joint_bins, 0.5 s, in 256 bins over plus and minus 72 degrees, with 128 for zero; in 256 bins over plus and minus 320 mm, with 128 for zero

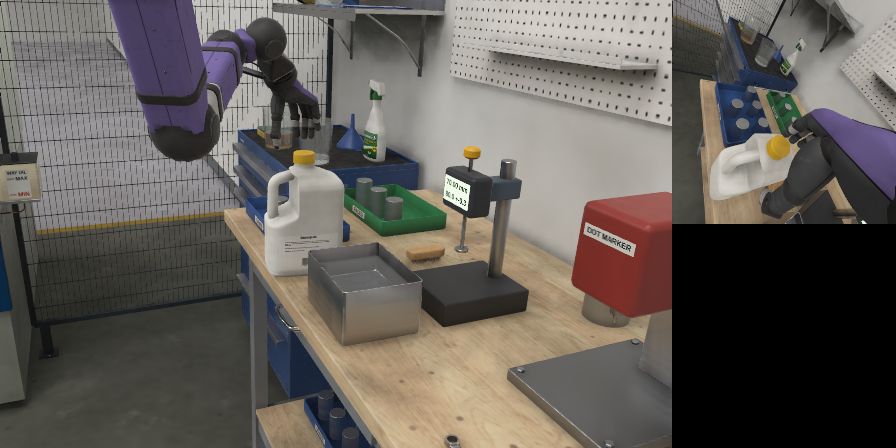R joints 11 20 98 55 -76 -37, 533 -190 314, 3 0 -100, 86 -52 2, 80, tips 14 0 121, 21 95 121, 4 95 123, -12 96 120, -28 95 102. Torso joints 601. Base. Camera -729 -158 593, 93 -10 -35, -10 -99 3

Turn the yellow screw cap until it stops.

124 130 133 171 127 88 219 128 128 128 128 128 128 128 128 128 128 128 128 128 128 128 128 128 128 128
